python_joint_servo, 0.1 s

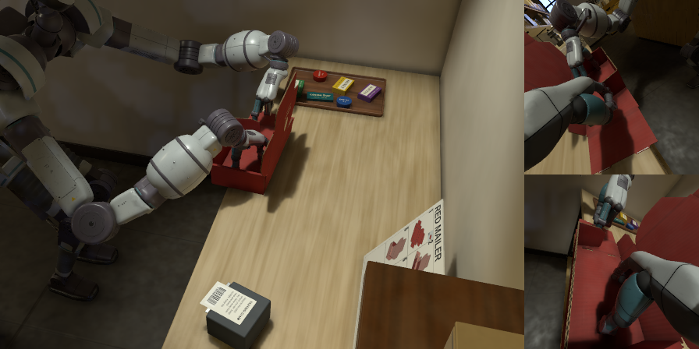R joints 80 26 -40 100 59 -81 -11, 768 -16 822, 1 0 -100, 53 85 1, 99, tips 21 -2 153, 29 117 155, 6 118 153. L joints 81 34 -26 86 84 -102 -61, 764 235 838, 0 0 -100, 7 100 0, 0, tips 44 -96 117, 41 -135 150, 7 -50 80. Torso joints 331. Base. Camera 1090 -1298 1979, -16 72 -67, 97 23 2
right.servo_j([1.403, 0.446, -0.691, 1.739, 1.023, -1.421, -0.184])
right.gripper.move(0.099)
right.move_thumb(0.021, -0.002, 0.153)
right.move_index(0.029, 0.117, 0.155)
right.move_middle(0.006, 0.118, 0.153)
left.servo_j([1.410, 0.598, -0.455, 1.492, 1.470, -1.775, -1.066])
left.gripper.move(0.000)
left.move_thumb(0.044, -0.096, 0.117)
left.move_index(0.041, -0.135, 0.150)
left.move_middle(0.007, -0.050, 0.080)
torso.move(0.331)
base.move(0.000, 0.000, 0.000)

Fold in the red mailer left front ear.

right.servo_j([1.384, 0.447, -0.697, 1.724, 1.020, -1.403, -0.201])
right.move_thumb(0.021, -0.001, 0.154)
right.move_index(0.030, 0.118, 0.155)
right.move_middle(0.006, 0.118, 0.154)
left.servo_j([1.483, 0.562, -0.563, 1.435, 1.513, -1.772, -1.133])
left.move_thumb(0.044, -0.096, 0.118)
left.move_index(0.039, -0.136, 0.150)
left.move_middle(0.008, -0.050, 0.080)
